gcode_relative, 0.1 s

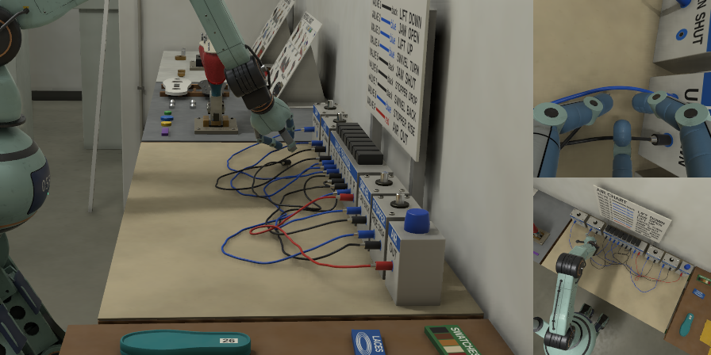R 586 286 841, 42 56 -72, 91 -24 34, 22, tips 0 -19 147, 17 10 147, -16 10 147. Base. Camera 401 -1763 1344, 7 96 -28, 100 -6 2

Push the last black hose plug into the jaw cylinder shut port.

G91 G1 X-0.5 Y0.6 Z-4.4 A0.0 B0.0 C0.0 S22.0
